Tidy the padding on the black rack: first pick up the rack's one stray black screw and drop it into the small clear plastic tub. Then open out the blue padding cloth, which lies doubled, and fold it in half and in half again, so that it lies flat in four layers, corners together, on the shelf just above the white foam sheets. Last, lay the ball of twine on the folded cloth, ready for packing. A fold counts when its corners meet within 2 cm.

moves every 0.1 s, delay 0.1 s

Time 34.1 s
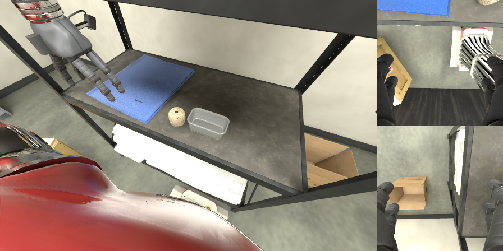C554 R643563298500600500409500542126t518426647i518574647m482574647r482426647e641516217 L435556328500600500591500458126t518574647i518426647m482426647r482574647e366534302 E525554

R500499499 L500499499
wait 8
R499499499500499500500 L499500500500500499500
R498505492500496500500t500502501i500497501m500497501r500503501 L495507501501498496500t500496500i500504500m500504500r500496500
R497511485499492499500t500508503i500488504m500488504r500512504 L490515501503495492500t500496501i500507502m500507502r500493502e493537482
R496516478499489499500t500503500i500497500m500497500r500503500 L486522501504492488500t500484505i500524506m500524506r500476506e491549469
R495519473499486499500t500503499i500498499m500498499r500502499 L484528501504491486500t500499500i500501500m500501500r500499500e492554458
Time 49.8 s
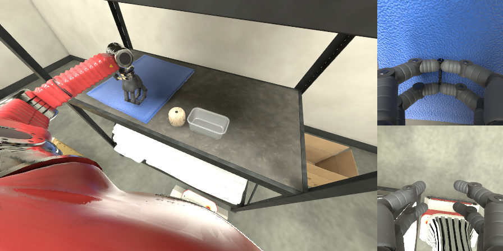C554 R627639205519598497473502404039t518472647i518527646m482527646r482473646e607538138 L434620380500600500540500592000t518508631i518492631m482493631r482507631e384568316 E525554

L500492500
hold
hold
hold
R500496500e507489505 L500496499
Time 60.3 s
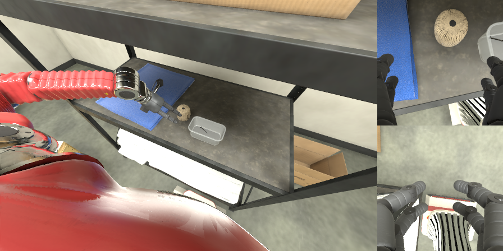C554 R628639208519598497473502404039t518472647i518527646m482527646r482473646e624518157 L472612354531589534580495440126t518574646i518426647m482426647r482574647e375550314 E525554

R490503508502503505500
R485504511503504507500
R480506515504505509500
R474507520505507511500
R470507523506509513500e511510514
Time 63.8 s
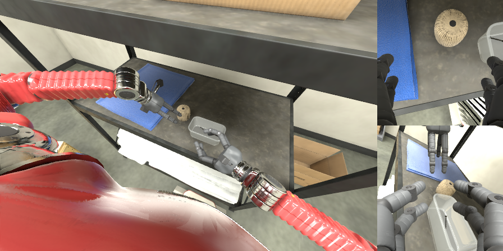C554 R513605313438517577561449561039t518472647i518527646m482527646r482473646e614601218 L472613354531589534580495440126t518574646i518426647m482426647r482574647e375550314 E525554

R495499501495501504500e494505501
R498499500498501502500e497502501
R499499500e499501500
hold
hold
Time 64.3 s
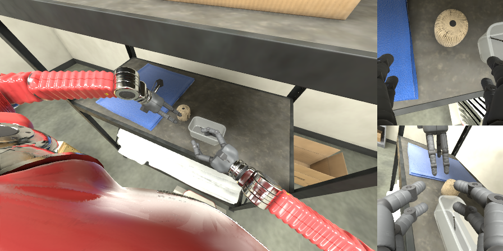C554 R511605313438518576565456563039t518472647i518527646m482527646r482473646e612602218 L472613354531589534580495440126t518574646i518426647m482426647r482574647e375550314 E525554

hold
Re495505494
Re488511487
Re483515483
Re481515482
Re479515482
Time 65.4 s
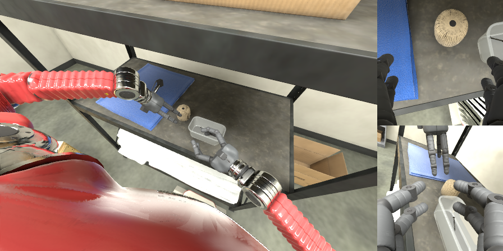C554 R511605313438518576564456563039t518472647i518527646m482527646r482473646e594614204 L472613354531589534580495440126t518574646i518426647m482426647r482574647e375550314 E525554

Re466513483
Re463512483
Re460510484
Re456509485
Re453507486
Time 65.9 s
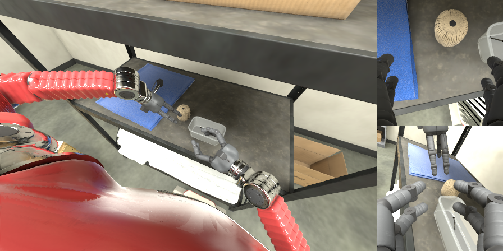C554 R511605313438518576564456563039t518472647i518527646m482527646r482473646e573620195 L472613354531589534580495440126t518574646i518426647m482426647r482574647e375550314 E525554

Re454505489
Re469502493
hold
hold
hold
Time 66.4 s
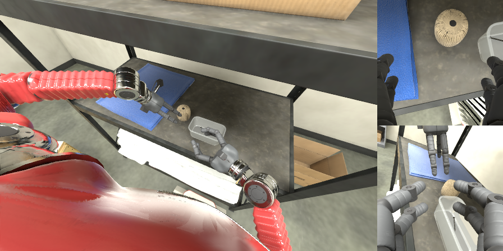C554 R511605313438518576565456563039t518472647i518527646m482527646r482473646e561622192 L472613354531589534580495440126t518574646i518426647m482426647r482574647e375550314 E525554

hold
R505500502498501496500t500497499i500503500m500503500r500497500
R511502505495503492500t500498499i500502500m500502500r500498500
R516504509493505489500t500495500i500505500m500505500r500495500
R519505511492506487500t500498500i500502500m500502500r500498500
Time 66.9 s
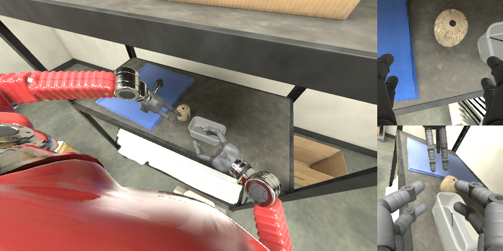C554 R514607315442526577563454563043t518470646i518529646m482529646r482471646e559622196 L472613354531589534580495440126t518574646i518426647m482426647r482574647e375550314 E525554

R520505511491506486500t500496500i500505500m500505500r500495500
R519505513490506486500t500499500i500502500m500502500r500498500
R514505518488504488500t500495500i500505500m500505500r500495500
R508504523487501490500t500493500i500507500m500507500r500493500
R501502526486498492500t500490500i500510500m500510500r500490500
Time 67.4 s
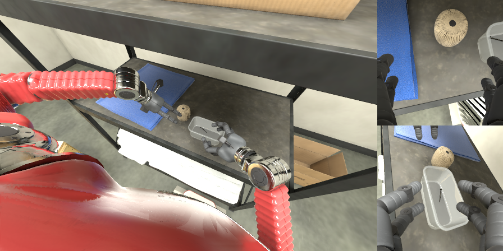C554 R524611323458552574557452566053t518465646i518534646m482534646r482466646e557624213 L472613354531589534580495440126t518574646i518426647m482426647r482574647e375550314 E525554

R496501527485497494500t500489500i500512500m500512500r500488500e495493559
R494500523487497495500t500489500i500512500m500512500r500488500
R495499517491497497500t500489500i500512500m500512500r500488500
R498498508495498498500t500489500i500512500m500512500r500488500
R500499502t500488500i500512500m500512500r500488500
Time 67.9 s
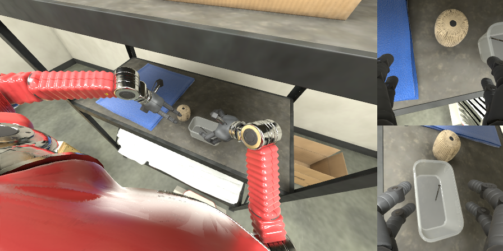C555 R522612334460570559550463578086t518449646i518551647m482551647r482449647e556620235 L472613354531589534580495440126t518574646i518426647m482426647r482574647e375550314 E525554

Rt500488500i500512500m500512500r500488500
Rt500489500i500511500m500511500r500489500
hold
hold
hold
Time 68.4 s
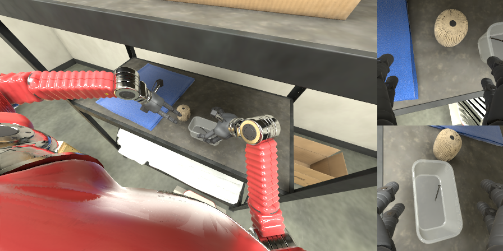C554 R522612334460571558549463579118t518433646i518567647m482567647r482433647e556620236 L472613354531589534580495440126t518574646i518426647m482426647r482574647e375550314 E525554

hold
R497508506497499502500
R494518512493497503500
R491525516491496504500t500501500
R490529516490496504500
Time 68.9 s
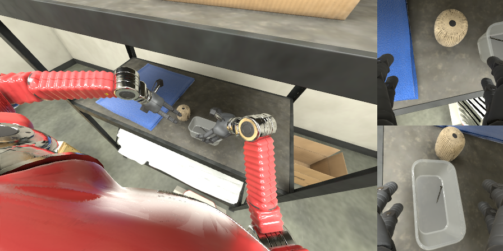C554 R520618338456573552548470582119t518432646i518567647m482567647r482433647e555619240 L472613354531589534580495440126t518574646i518426647m482426647r482574647e375550314 E525554

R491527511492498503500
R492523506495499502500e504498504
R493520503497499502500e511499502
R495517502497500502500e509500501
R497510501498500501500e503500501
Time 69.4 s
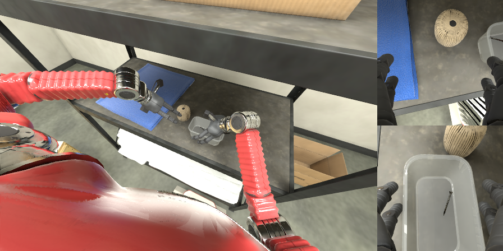C554 R516631342451576542546482587118t518433646i518567647m482567647r482433647e558617243 L472613354531589534580495440126t518574646i518426647m482426647r482574647e375550314 E525554

hold
hold
hold
Rt500502500i500498500
Rt500505500i500495500
Rt500508500i500492500
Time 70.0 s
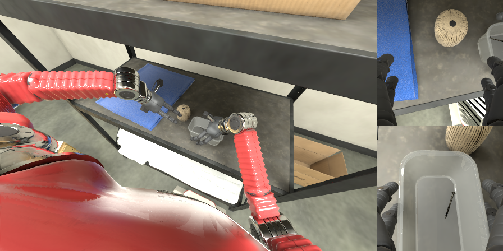C554 R515633342451577541546484587114t518435647i518565647m482568646r482433647e558617243 L472613354531589534580495440126t518574646i518426647m482426647r482574647e375550314 E525554

Rt500510500i500490500
Rt500508500i500489500
Rt500506500i500489500
Rt500504500i500495500
Rt500504500i500502500
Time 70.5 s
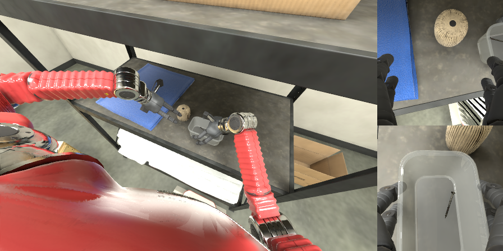C554 R515633342451577541546484587091t518447646i518554646m482568646r482432646e558617243 L472613354531589534580495440126t518574646i518426647m482426647r482574647e375550314 E525554

Rt500504500
Rt500504500
Rt500500501i500499500
Rt500495501i500493501m500492502r500507502
Rt500499501i500487501m500486503r500513503
Rt500504500i500484500m500483503r500517503
Rt500506500i500486500
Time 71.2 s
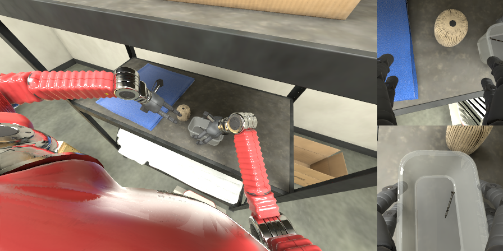C554 R515633342451577541546484587090t518447647i518553647m482562648r482438648e558617243 L472613354531589534580495440126t518574646i518426647m482426647r482574647e375550314 E525554

Ri500487500r500510502
Rm500492502r500506501
Ri500487500
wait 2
R513496496501505501500r500504502
R527492493501510501500 L501499500500501500500t500497500i500501500m500501500r500499500
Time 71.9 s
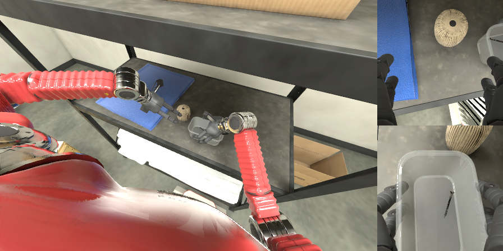C554 R516633342451577541547484587088t518448647i518551647m482559648r482443648e558618242 L472613354531589534580495440126t518574646i518426647m482426647r482574647e375550314 E525554

R537491489501513500500r500505502 L505499502t500497501i500503501m500503501r500497501
R539493486500514500500i500489500m500495501 L508500504501502500500t500494502i500508503m500508503r500492503
R540495486500515500500 L509500506t500498500i500502500m500502500r500498500
R539497487500516500500t500506500 L510500506501502500500t500497499i500503499m500503499r500497499
R536498490500516500500 L509500505502502500500
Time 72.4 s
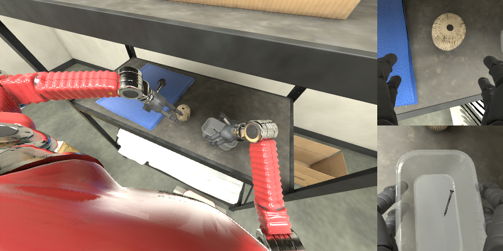C554 R536630336463577552568484572087t518447647i518550647m482558648r482442648e562621231 L476613356532588534578496438121t518569647i518431648m482431648r482569648e378553317 E525554

R531498494500515500500 L508501504t500501500i500499500m500499500r500501500
R528498498500515499500 L506501504501501500500t500495502i500506502m500506502r500494502
R525499502500515499500 L506500504t500499500i500502500m500502500r500498500
R523499504500516500500 L506500504501501500500t500495501i500508501m500508501r500492501
R522498505500516500500 L506499504501502500500t500496501i500507501m500507501r500493501
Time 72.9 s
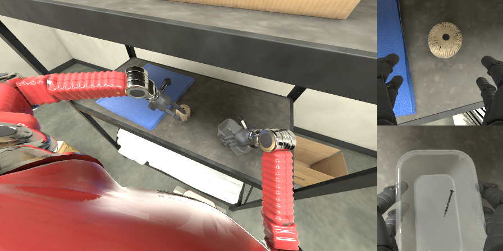C554 R553630335479577561585484550087t518447647i518550647m482558648r482442649e561622227 L480614359533588535576497436114t518566647i518435648m482435648r482565648e381557319 E525554

R522498505500515499500 L505499503t500502500i500497499m500497499r500503499
R523499505500516499500 L505500503501501500500t500504499m500494498
R525499506500516500500 L505500503501501500500
R527499508500516500500 L505500503
R530498512500515500500 L505499503500501500500
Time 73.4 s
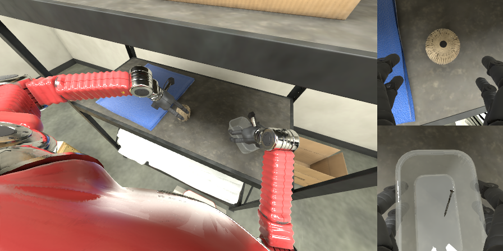C554 R566630338498577564596484523087t518447647i518550647m482558648r482443649e557622229 L483614361534587535575498434118t518568647i518434647m482433647r482566647e384559321 E525554

R532498515500515499500 L505499503501501500500
R535499516500516499500 L505500503501501500500
R535499516500516500500 L505500502501501500500
R536499517500515500500 L504500502
R536498517500515499500 L504500502500501500500
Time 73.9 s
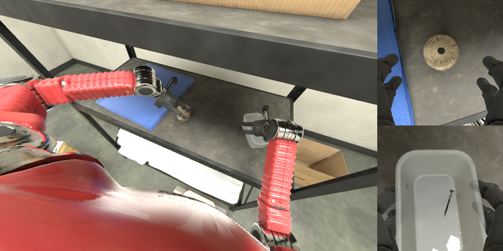C554 R585630347516577562599484495087t518447647i518550647m482558648r482443649e558619239 L486615363534587536574499432119t518568647i518433647m482432646r482567647e386561322 E525554

R536498517500516499500 L505499503500501500500
R536498517501516500500 L505499503501501500500
R535499517501515500500 L504499502501501500500
R536498517500515499500e511487524 L504500502501501500500
R535498517500515499500e512485525 L504500502
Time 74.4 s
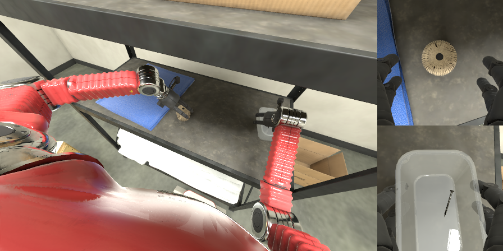C554 R605630356532577555593484468087t518447647i518550647m482558648r482443649e561613252 L488615364535587536572500431119t518568647i518433647m482432646r482567647e388562324 E525554

R535499517500516500500e512484525 L505499502500501500500
R532499516500515500500 L504499502
R528500514500513499500 L503499502501501500500
R522501511500511499500
R516502509500509500500 L501499500
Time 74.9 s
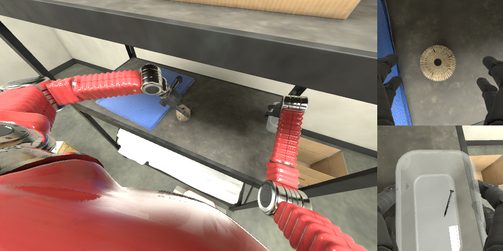C555 R623631364546577544581483444087t518447647i518550647m482558648r482443649e567604264 L490615366535587536571500430119t518568647i518433647m482432646r482567647e390563324 E525554

R512502507501508500500
R509502506500507500500
R505501503500504500500
hold
Rt500506501r500504501
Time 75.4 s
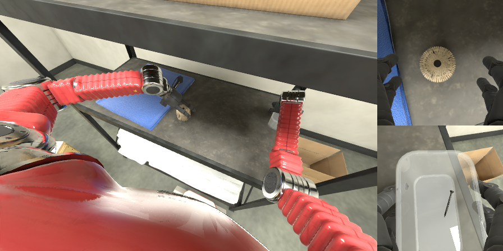C554 R628632368551577539574484435087t518447647i518550647m482558648r482442649e569600269 L490616366535586536571500430119t518568647i518433647m482432646r482567647e390564325 E525554

hold
Rt500504501i500492501m500496501r500503501 L500500500t500498500m500501500
Rt500502500i500497500m500499500r500501500 L502508503
Rt500500499i500501500m500501500r500499500 L505516507t500498500i500501500m500502500r500499500
Rt500499499 L505520507m500503501
Ri500499500 L504521506t500495501i500507502m500508502r500493502
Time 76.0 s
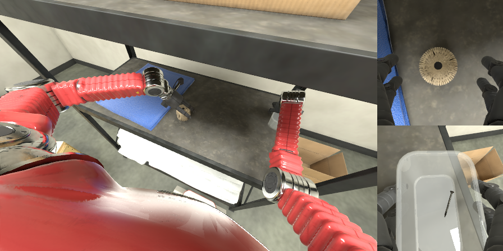C554 R628632367550577539574484435090t518447647i518552647m482560648r482440648e569600269 L492620368535587536571500430116t518566647i518434647m482434647r482566647e392567325 E525554

R500500499i500499500 L502521504t500498500i500501500m500503500r500499500
Rt500499501i500501500m500500501r500500501 L502518501t500497499i500503499m500503499r500497499
Rt500495501i500505500m500504501r500496501 L501516501t500498499
Rt500489500i500513500m500510500r500489500 L501515501i500502499r500498499
Rt500489500i500517499m500512499r500487499 L501508500t500498501i500504501m500505501r500496501
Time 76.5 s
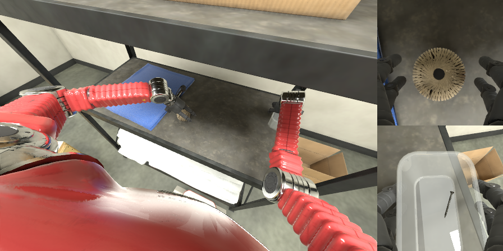C554 R628632368551577539574484435096t518443648i518555647m482565648r482436648e569600269 L493631370535587536571500430107t518561646i518438647m482439647r482562647e395571324 E525554

Rt500492499i500511499m500510498r500488497 Lt500501500i500501500m500500501r500499500
Ri500504500m500506499r500493498 Lt500500501m500499500
Ri500499500 Lt500500499
Rm500499501r500500501 Lt500499500i500501500m500500499r500499500
Rm500496502r500503501 Lt500495500i500504500m500504500r500496500
